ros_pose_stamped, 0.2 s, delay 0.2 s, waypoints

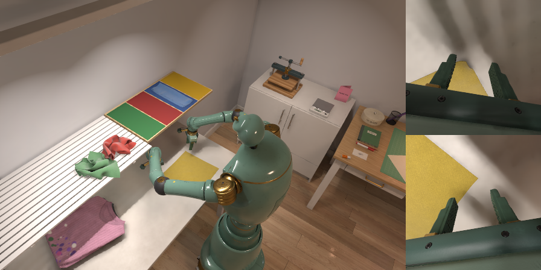R 558 -150 849, 6 8 -99, 81 -59 1, 55. L 585 141 832, 5 -18 -98, 82 -56 15, 55. Base. Camera -220 960 2302, 37 -61 -70, -81 -58 8
right_pose: {position: {x: 0.5582, y: -0.1505, z: 0.8489}, orientation: {x: -0.889, y: -0.455, z: -0.046, w: 0.021}}
right_gripper: {position: 0.0551}
left_pose: {position: {x: 0.5846, y: 0.1406, z: 0.8316}, orientation: {x: 0.883, y: 0.460, z: -0.020, w: 0.094}}
left_gripper: {position: 0.0548}
base: {forward: 0.0000, left: 0.0000, turn_left: 0.000}

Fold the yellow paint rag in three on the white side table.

right_pose: {position: {x: 0.5387, y: -0.1597, z: 0.8613}, orientation: {x: -0.921, y: -0.387, z: -0.050, w: 0.020}}
left_pose: {position: {x: 0.5768, y: 0.1411, z: 0.8363}, orientation: {x: 0.939, y: 0.334, z: -0.008, w: 0.083}}
base: {forward: 0.0002, left: 0.0000, turn_left: 0.000}
